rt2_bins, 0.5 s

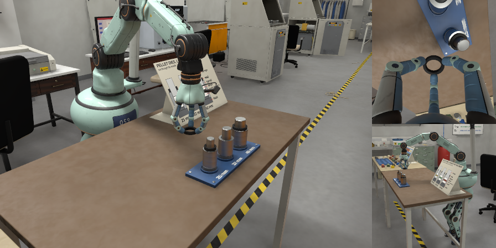R 590 -176 143, 0 0 -100, 55 -84 0, 40, tips 0 -28 146, 24 13 145, -24 14 145. Base. Camera 1091 -843 511, -56 73 -39, 79 61 0

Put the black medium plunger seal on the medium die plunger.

0 167 191 136 127 128 134 211 128 128 128 128 128 128 128 128 128 128 128 128
